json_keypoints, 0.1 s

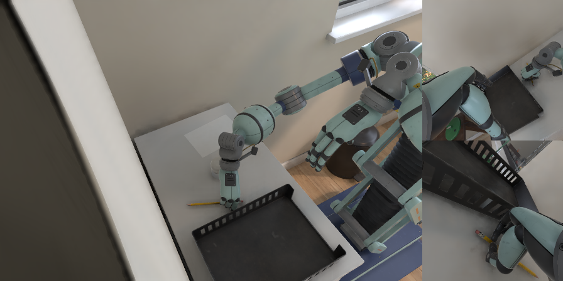R 704 -153 -3, 15 -6 -99, 41 91 1, 0, tips 18 37 106, 19 54 108, 7 45 63, -10 43 56. L 504 -3 314, 0 0 -100, -100 0 0, 96, tips 15 12 123, 21 -106 124, 4 -106 125, -13 -107 122. Camera 917 274 844, -25 -62 -74, -89 44 -7
{"right": {"points": [685.1, -145.0, 115.6, 699.5, -161.6, -2.8, 707.8, -143.4, -2.7], "thumb": [17.6, 37.3, 105.8], "index": [19.4, 54.3, 107.7], "middle": [6.7, 44.7, 62.7], "ring": [-10.0, 42.9, 55.8]}, "left": {"points": [503.9, -3.4, 434.5, 445.8, -3.3, 314.5, 561.8, -3.2, 314.4], "thumb": [15.0, 12.0, 123.1], "index": [21.1, -105.6, 124.2], "middle": [4.0, -106.2, 125.3], "ring": [-12.6, -106.9, 121.5]}}

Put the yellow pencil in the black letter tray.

{"right": {"points": [670.9, -147.8, 116.8, 684.9, -164.4, -1.6, 693.2, -146.2, -1.5], "thumb": [17.8, 40.7, 104.3], "index": [19.9, 50.5, 105.8], "middle": [6.7, 44.7, 63.1], "ring": [-10.0, 43.5, 55.6]}, "left": {"points": [503.9, -3.5, 434.3, 445.9, -3.4, 314.3, 561.9, -3.3, 314.3]}}
